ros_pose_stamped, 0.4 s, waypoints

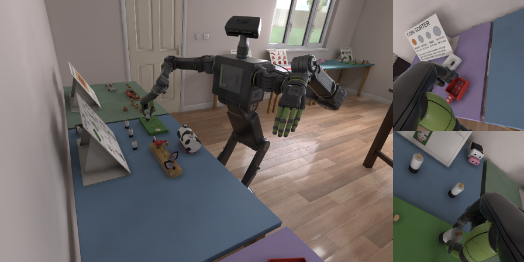R 454 -339 73, 0 0 -100, 94 -34 0, 9, tips 16 29 124, 16 61 126, 6 45 63, -10 43 56, -22 42 51. L 443 519 331, 8 3 -100, -94 -34 -9, 96, tips 15 12 123, 21 -106 124, 4 -106 125, -13 -107 122, -28 -104 102. Base. Camera 1120 835 650, -61 -65 -46, -75 66 6
right_pose: {position: {x: 0.4543, y: -0.3389, z: 0.0731}, orientation: {x: -0.819, y: -0.574, z: -0.002, w: 0.000}}
right_gripper: {position: 0.0086}
right_thumb: {thumb_x: 0.0163, thumb_y: 0.0292, thumb_z: 0.1244}
right_index: {index_x: 0.0161, index_y: 0.0606, index_z: 0.1259}
right_middle: {middle_x: 0.0064, middle_y: 0.0451, middle_z: 0.0626}
right_ring: {ring_x: -0.0099, ring_y: 0.0432, ring_z: 0.0561}
right_little: {little_x: -0.0217, little_y: 0.0416, little_z: 0.0511}
left_pose: {position: {x: 0.4430, y: 0.5193, z: 0.3309}, orientation: {x: -0.819, y: 0.572, z: -0.025, w: 0.035}}
left_gripper: {position: 0.0960}
left_thumb: {thumb_x: 0.0150, thumb_y: 0.0120, thumb_z: 0.1231}
left_index: {index_x: 0.0211, index_y: -0.1056, index_z: 0.1242}
left_middle: {middle_x: 0.0040, middle_y: -0.1062, middle_z: 0.1253}
left_ring: {ring_x: -0.0126, ring_y: -0.1069, ring_z: 0.1215}
left_little: {little_x: -0.0281, little_y: -0.1044, little_z: 0.1022}
base: {forward: 0.0000, left: 0.0000, turn_left: 0.000}

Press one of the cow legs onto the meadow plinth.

right_pose: {position: {x: 0.4541, y: -0.3382, z: 0.0657}, orientation: {x: -0.819, y: -0.574, z: 0.003, w: 0.001}}
right_gripper: {position: 0.0000}
right_thumb: {thumb_x: 0.0179, thumb_y: 0.0470, thumb_z: 0.1184}
right_index: {index_x: 0.0185, index_y: 0.0437, index_z: 0.1197}
right_middle: {middle_x: 0.0063, middle_y: 0.0451, middle_z: 0.0625}
right_ring: {ring_x: -0.0100, ring_y: 0.0435, ring_z: 0.0560}
right_little: {little_x: -0.0214, little_y: 0.0416, little_z: 0.0511}
left_pose: {position: {x: 0.4429, y: 0.5192, z: 0.3310}, orientation: {x: -0.819, y: 0.572, z: -0.025, w: 0.035}}
base: {forward: 0.0000, left: -0.0001, turn_left: 0.000}
